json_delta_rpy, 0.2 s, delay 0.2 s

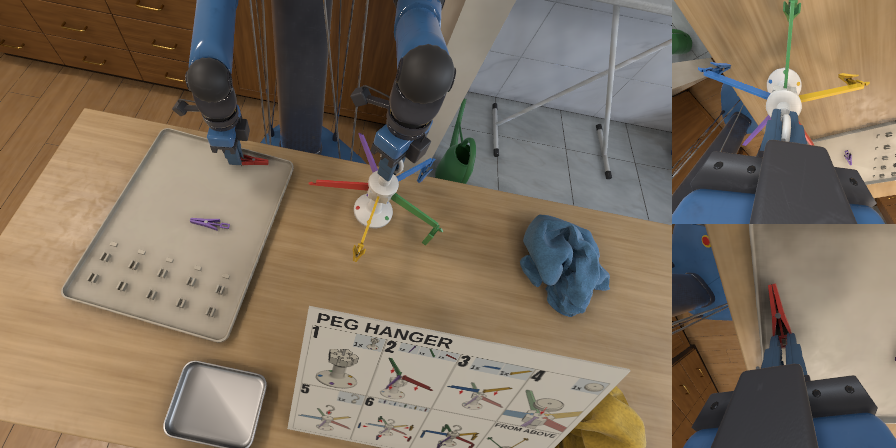R 303 -245 840, 1 5 -100, 95 -30 0, 10. L 496 40 988, 0 0 -100, 53 -85 0, 11. Camera 852 -205 1556, -41 19 -89, 24 97 9

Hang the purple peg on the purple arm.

{"right": {"position": {"x": 0.1, "y": 0.3, "z": 14.6}, "grip": 0.00}, "left": {"grip": 0.00}}
